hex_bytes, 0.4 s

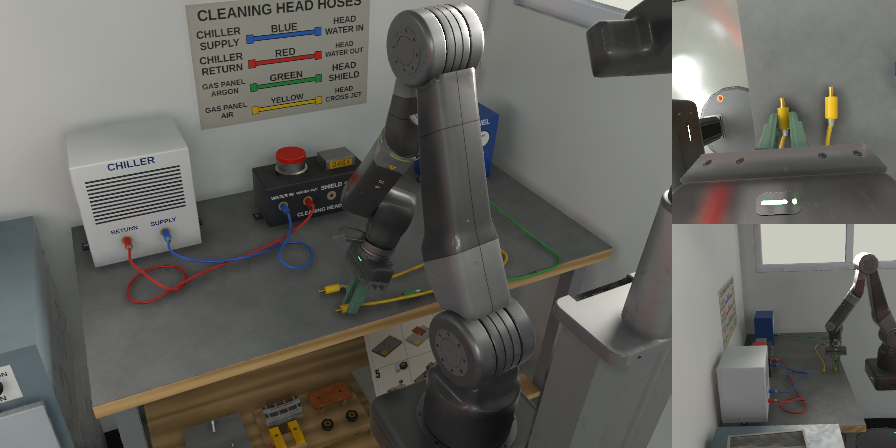R 33 786 914, -34 93 -14, -37 0 93, 15. Base. Camera 802, 0 54 84, 100 0 0

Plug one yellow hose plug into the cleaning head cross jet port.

8668436F27E5801850FFF800800800
